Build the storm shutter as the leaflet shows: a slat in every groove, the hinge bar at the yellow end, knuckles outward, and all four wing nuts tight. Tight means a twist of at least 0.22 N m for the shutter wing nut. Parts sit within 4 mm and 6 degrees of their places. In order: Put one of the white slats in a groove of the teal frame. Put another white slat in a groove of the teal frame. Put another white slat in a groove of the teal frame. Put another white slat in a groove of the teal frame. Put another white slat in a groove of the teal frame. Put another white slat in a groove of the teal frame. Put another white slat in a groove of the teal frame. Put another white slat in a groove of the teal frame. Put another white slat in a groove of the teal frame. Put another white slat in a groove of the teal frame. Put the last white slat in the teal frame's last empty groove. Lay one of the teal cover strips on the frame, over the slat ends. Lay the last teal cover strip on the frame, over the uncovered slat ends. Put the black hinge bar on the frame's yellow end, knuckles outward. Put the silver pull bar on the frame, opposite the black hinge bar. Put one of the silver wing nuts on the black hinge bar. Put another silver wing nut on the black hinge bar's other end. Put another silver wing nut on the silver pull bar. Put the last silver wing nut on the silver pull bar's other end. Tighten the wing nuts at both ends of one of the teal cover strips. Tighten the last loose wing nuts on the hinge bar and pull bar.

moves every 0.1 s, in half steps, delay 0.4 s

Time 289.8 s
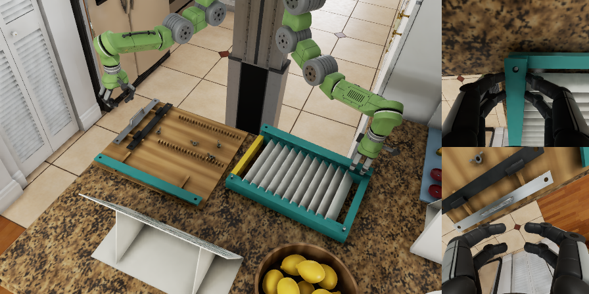C546 R410736533500600500422500437027t518479630i518522631m482522631r482479631e464685586 L632749469495600503448500415028t519521646i518478646m482478646r482522646e596693533

L501502502500502500500
L501502502500498500500
L499502503
L499504503500500500500
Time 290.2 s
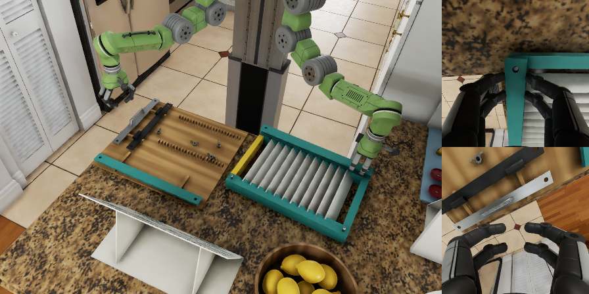C546 R410736533500600500422500437027t518479630i518522631m482522631r482479631e464685586 L632749469496600503448500414028t519521646i518478646m482478646r482522646e595693534

hold
L499504504499500498500t500485494i500522492m500521492r500478491
Lt500495499i500508498m500507498r500492498
L501504502t500501500i500499500m500499500r500501500
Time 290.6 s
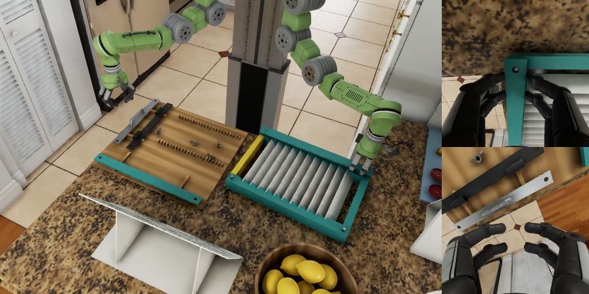C546 R410736533500600500422500437027t518479630i518522631m482522631r482479631e464685586 L632749469497600502449500414028t519521646i518478646m482478646r482522646e595693534

Lt500501500i500499500m500499500r500501500
Lt500502500i500499500m500499500r500502500
Lt500502500i500498500m500498500r500502500
Lt500503500i500497500m500496500r500503500
